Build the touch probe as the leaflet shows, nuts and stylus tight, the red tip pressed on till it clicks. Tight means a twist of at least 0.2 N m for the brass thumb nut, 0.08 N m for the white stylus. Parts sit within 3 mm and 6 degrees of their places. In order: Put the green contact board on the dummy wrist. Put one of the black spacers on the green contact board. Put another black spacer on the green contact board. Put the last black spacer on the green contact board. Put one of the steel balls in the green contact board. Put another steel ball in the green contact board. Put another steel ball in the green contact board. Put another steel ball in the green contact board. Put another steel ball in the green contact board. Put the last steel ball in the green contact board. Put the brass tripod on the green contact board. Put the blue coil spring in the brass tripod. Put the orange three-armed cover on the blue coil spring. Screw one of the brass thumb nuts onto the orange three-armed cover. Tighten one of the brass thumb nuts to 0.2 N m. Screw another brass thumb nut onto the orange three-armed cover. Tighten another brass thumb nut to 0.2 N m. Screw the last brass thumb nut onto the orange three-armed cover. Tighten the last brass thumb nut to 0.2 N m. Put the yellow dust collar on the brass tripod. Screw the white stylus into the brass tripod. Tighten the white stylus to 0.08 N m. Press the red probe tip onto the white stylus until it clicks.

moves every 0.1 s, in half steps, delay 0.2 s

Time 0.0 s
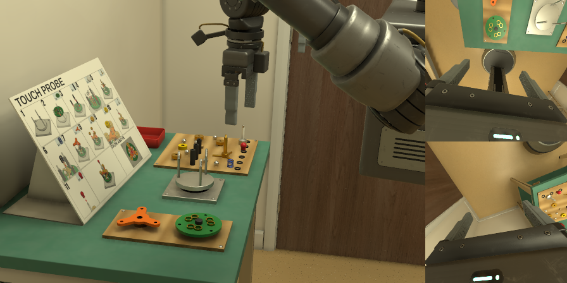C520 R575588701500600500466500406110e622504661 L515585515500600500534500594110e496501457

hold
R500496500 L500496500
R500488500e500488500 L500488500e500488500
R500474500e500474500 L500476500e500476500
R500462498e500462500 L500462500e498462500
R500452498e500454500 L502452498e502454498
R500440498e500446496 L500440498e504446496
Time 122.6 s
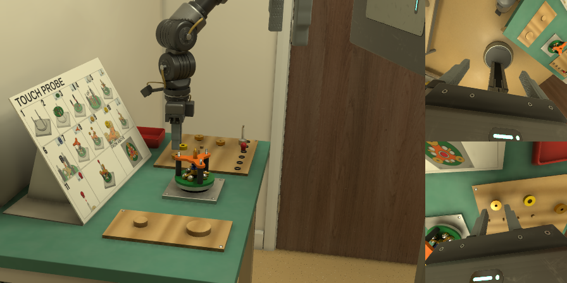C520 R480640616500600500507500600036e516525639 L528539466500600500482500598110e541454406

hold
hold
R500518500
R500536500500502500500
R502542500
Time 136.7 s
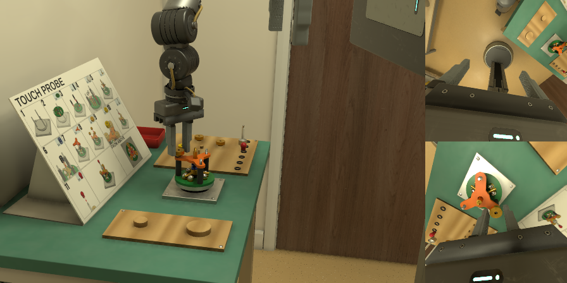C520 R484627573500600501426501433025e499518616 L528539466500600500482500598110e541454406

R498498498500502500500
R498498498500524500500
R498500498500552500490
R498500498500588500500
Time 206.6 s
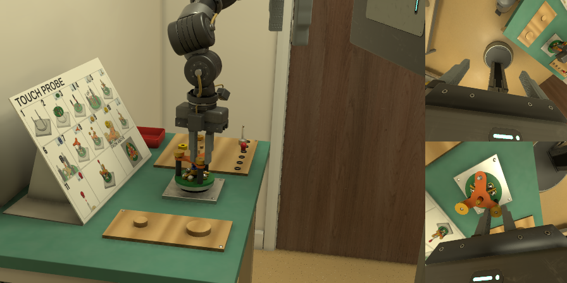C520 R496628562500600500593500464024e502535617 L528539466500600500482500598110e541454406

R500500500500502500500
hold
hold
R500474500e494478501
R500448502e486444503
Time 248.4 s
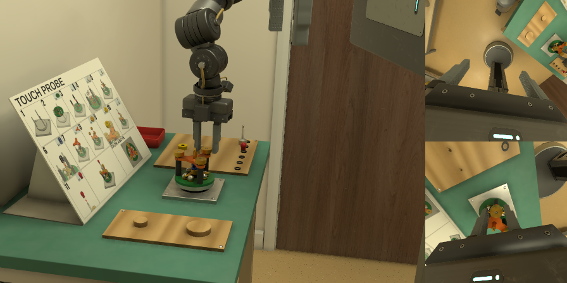C520 R500626579500600500594500467034e511530633 L528539466500600500482500598110e541454406

R479492584500516500500
R475522597500518500500e547486550
R473542603500518500500e546500542
R471544603500516500500e541500536
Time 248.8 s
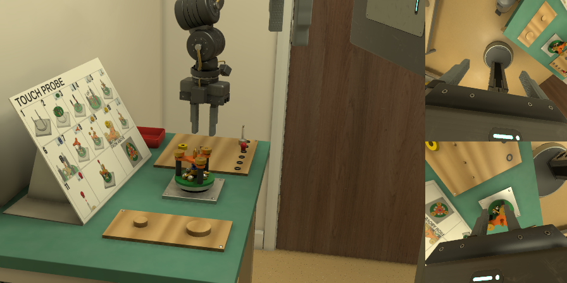C520 R497620590500600500592500460034e519526642 L528539466500600500482500598110e541454406

R473544603500516500500
R473542603500518500500
R475542601500518502500
R473542601500518502500
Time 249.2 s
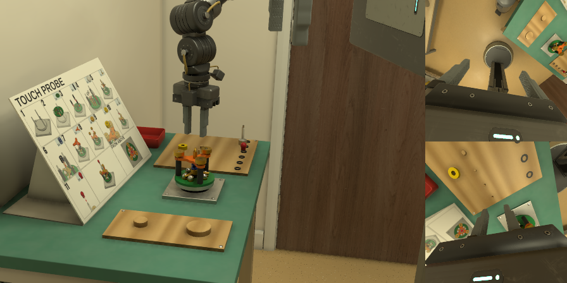C520 R491629610500600500587500450034e526527648 L528539466500600500482500598110e541454406

R475542597500516502500
R476538589500516500500
R480530568502512500500
R486520545502508500500
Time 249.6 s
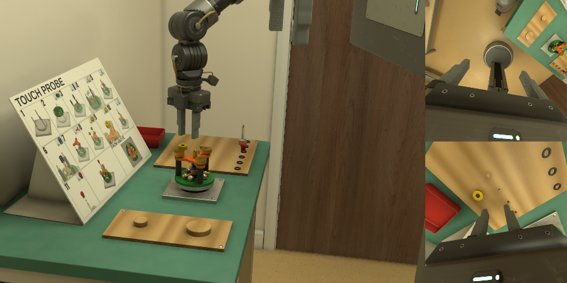C520 R486637629500600499580500441034e529529650 L528538466500600500482500598110e541454406

R494510523
hold
hold
R500498500
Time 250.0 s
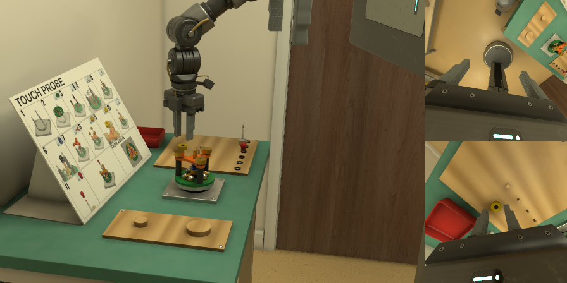C520 R484641637500600500578500437034e528531649 L528539466500600500482500598110e541454406

hold
hold
hold
R500516498
R500532498
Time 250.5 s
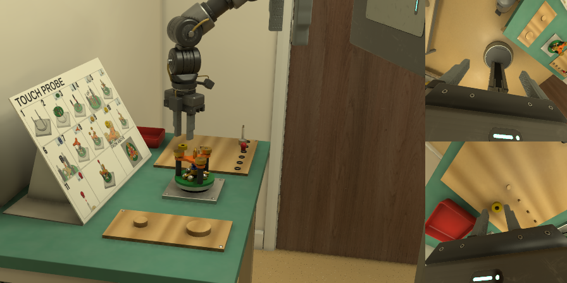C520 R484641637500600500578500437034e528531649 L528539466500600500482500598110e541454406

R500538498
R498528498
R500516500
R500506500
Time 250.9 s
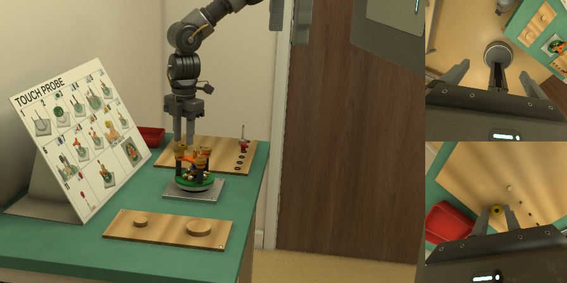C520 R484646637501600500578500437034e527534647 L528539466500600500482500598110e541454406

hold
hold
R500500500500500500487
R500500500
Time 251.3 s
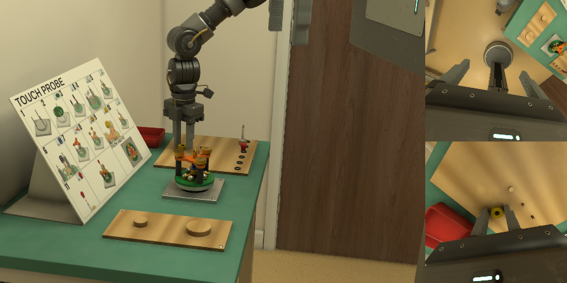C520 R484647637500600500578500437034e527535646 L528539466500600500482500598110e541454406

hold
hold
hold
hold
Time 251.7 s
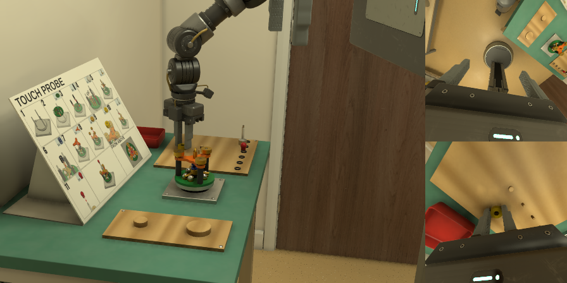C520 R483647637500600500578500437024e527535646 L528539466500600500482500598110e541454406

R500500500500500500497
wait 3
R501474492e503478508
R504450480
R507438449500502500500
R515444416
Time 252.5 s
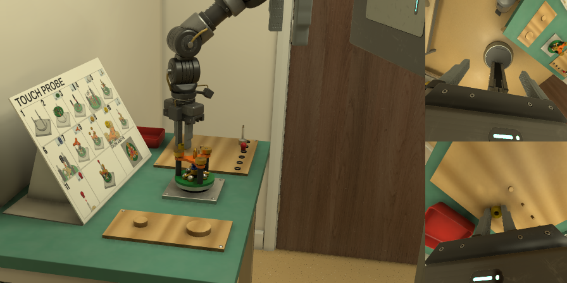C520 R484645636500600500578500437023e527532648 L528538466500600500482500598110e541454406

R516448392500502500500
R516448386500502500500
R516450386e470486481
R516450386500502498500
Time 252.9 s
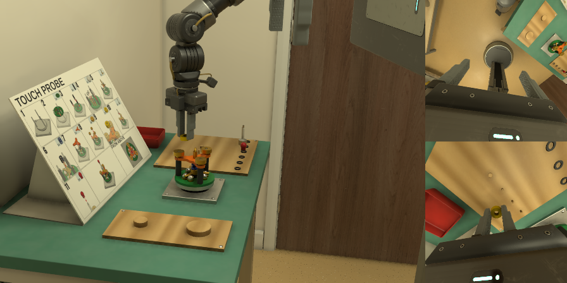C520 R486634620500600500577500436023e526528648 L528539466500600500482500598110e541454406

R518450386500504498500
R518450386
R518450388
R516452386498502500500e438480437
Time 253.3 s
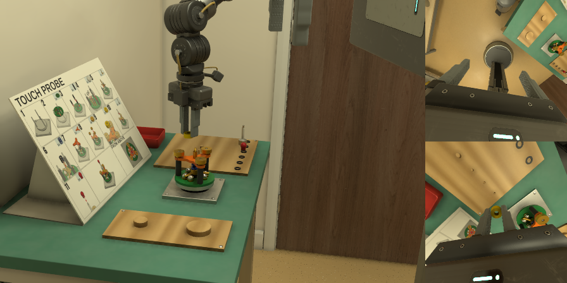C520 R489624599500600501575500434023e518527642 L528539466500600500482500598110e541454406

R517462394e436468431
R516478408500502498500e440468431
R511504439e459492445
R505524469e479510466
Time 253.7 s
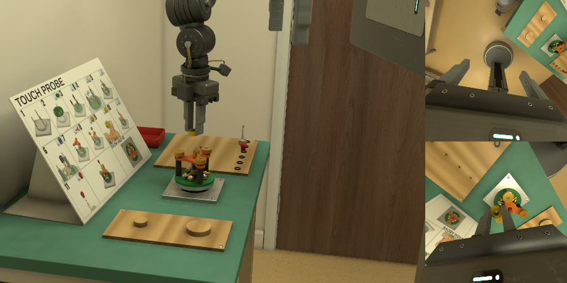C520 R493616578500600500575500433023e507522629 L528538466500600500482500598110e541454406

R503526492
hold
hold
hold
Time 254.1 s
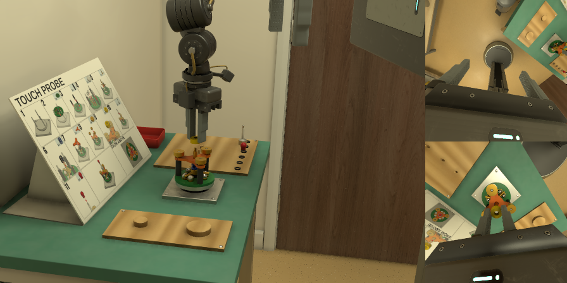C520 R494619572501600500574500433023e504524625 L528539466500600500482500598110e541454406

hold
hold
R498510500
R498520502
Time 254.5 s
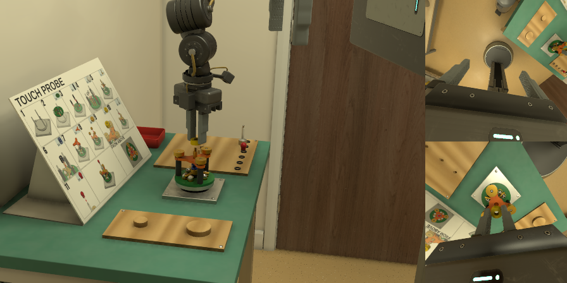C520 R494619572501600500574500433023e504524625 L528539466500600500482500598110e541454406

R500526502
R502522500
R502518498
R500512498
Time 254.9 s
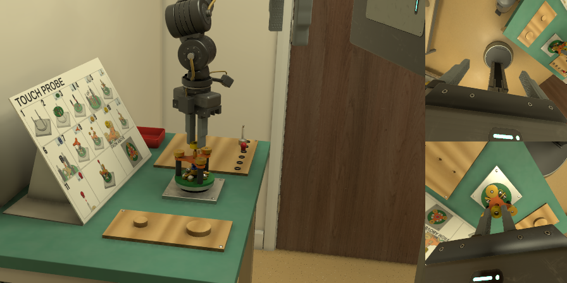C520 R494623572501600500574500433023e504526625 L528539466500600500482500598110e541454406

R500508500
hold
R500502502500500500506
hold
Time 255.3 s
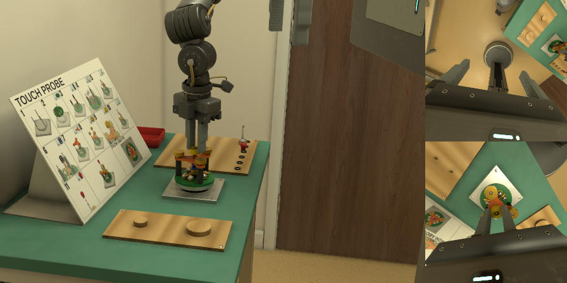C520 R494625572501600500574500433024e504528624 L528539466500600500482500598110e541454406

hold
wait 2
R500504500
R500510500
R500516500
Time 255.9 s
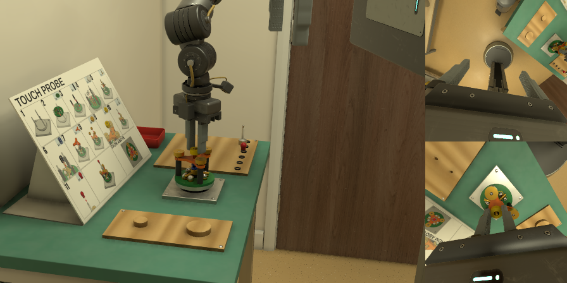C520 R494625572501600500574500433024e504528624 L528539466500600500482500598110e541454406

R500516500
hold
R502504500500500502510
R502500500500500502506
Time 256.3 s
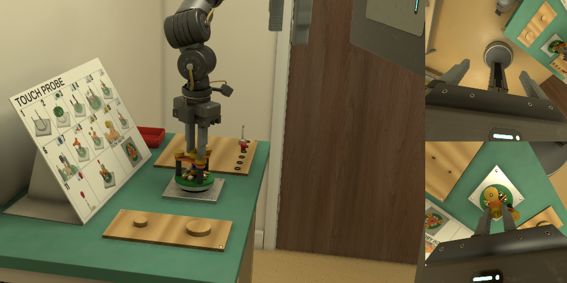C520 R494628572501600500574500433024e505530624 L528539466500600500482500598110e541454406

R502500500500500500500
hold
hold
hold
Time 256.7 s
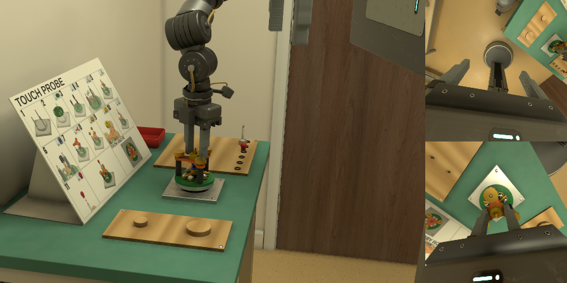C520 R494628572500600500574500433030e505530624 L528539466500600500482500598110e541454406

hold
hold
R500472500
R502448504500498500500
R508436521500492500500
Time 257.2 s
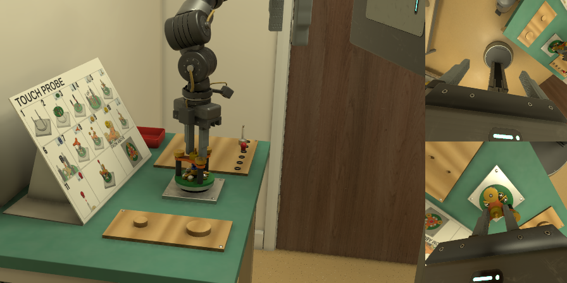C520 R494627572501600500575500433030e505529624 L528539466500600500482500598110e541454406

R518448543500482500500
R528472568500470500500
R538498587500462500500
R543514599500458500500e569490578
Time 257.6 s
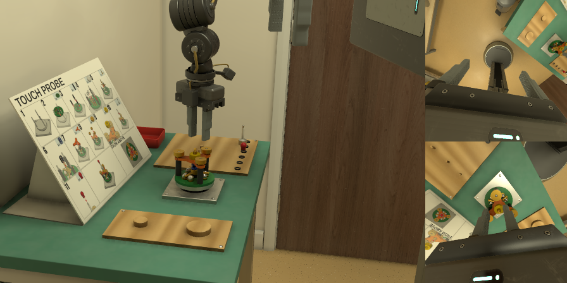C520 R496617579500600500581500442030e509523632 L528539466500600500482500598110e541454406

R543518603500456500500
R543516601500456500500
R543516599500456500500
R545516600500456500500
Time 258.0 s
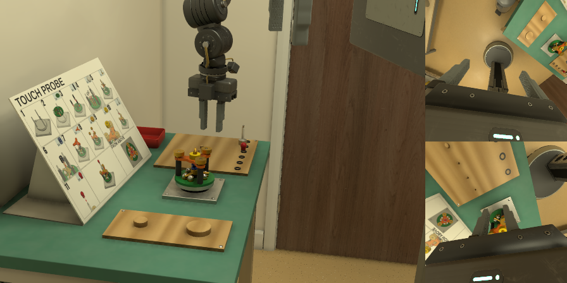C520 R504620598500600500594500467030e523521647 L528539466500600500482500598110e541454406

R543518601500456500503
R543516601500456500500
R543518603500456500500
R543516601500456502500
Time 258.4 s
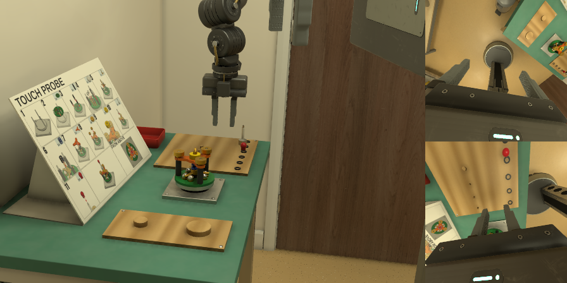C520 R513623617500600500600500495033e541519659 L528539466500600500482500598110e541454406

R543516601500456502500
R541516597500456502500
R538516593500458500500
R533512577500466500500
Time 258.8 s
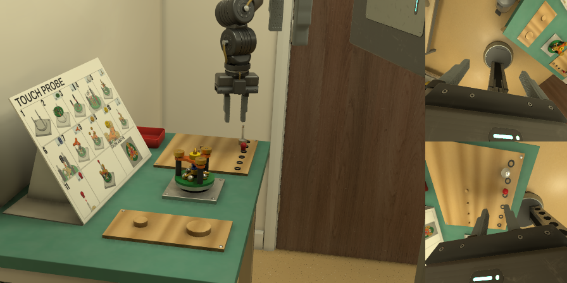C520 R521627636500600500597500524033e557516665 L528539466500600500482500598110e541454406

R523508558500474500500
R513504531
hold
hold
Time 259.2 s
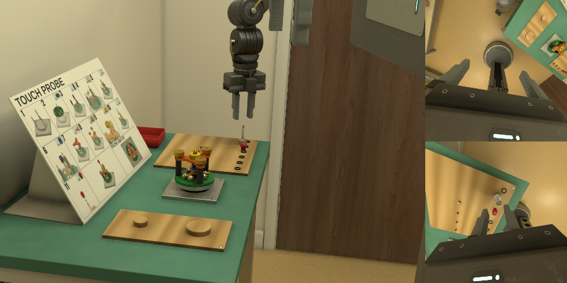C520 R526629648500600500591500541033e564514667 L528538466500600500482500598110e541454406

hold
R500500498
hold
hold
